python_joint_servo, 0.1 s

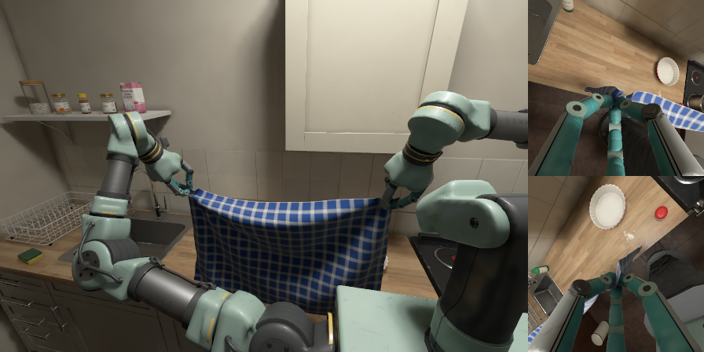R joints 136 18 -80 107 -103 114 42, 371 2 501, 41 11 -91, -88 -23 -42, 1, tips 0 -8 148, 4 5 148, -10 6 149. L joints 147 83 -90 84 -139 147 -92, 368 562 501, 55 -16 -82, 61 -60 52, 4, tips 0 7 147, 11 -6 147, -9 -7 147. Torso joints 484. Camera -209 175 786, 90 23 -37, 23 -97 -3
right.servo_j([2.374, 0.312, -1.392, 1.873, -1.791, 1.983, 0.739])
right.gripper.move(0.001)
right.move_thumb(0.000, -0.008, 0.148)
right.move_index(0.004, 0.005, 0.148)
right.move_middle(-0.010, 0.006, 0.149)
left.servo_j([2.567, 1.441, -1.576, 1.474, -2.427, 2.572, -1.599])
left.gripper.move(0.004)
left.move_thumb(0.000, 0.007, 0.147)
left.move_index(0.011, -0.006, 0.147)
left.move_middle(-0.009, -0.007, 0.147)
torso.move(0.484)

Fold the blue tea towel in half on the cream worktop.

right.gripper.move(0.011)
right.move_thumb(0.000, 0.010, 0.139)
right.move_index(-0.016, -0.009, 0.134)
right.move_middle(0.011, -0.006, 0.135)
left.gripper.move(0.002)
left.move_thumb(0.000, -0.008, 0.139)
left.move_index(-0.007, 0.004, 0.135)
left.move_middle(0.009, 0.005, 0.135)
